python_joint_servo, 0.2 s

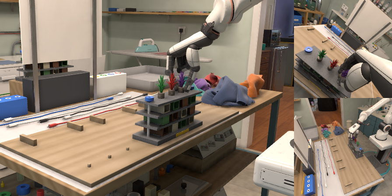R joints 7 -13 133 12 29 -36, 521 -6 1012, 1 0 -100, 99 11 1, 14, tips 21 46 177, 34 82 178, 8 82 178, -14 61 79, -31 60 72. Torso joints 499. Base. Camera -74 975 1233, 59 -78 -23, -79 -61 3
arm.servo_j([0.127, -0.235, 2.326, 0.216, 0.501, -0.628])
arm.gripper.move(0.014)
arm.move_thumb(0.021, 0.046, 0.177)
arm.move_index(0.034, 0.082, 0.178)
arm.move_middle(0.008, 0.082, 0.178)
arm.move_ring(-0.014, 0.061, 0.079)
arm.move_little(-0.031, 0.060, 0.072)
torso.move(0.499)
base.move(0.000, 0.000, 0.000)

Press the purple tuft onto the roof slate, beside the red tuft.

arm.servo_j([0.126, -0.242, 2.322, 0.206, 0.514, -0.623])
arm.gripper.move(0.016)
arm.move_thumb(0.021, 0.047, 0.176)
arm.move_middle(0.008, 0.083, 0.178)
arm.move_ring(-0.014, 0.062, 0.079)
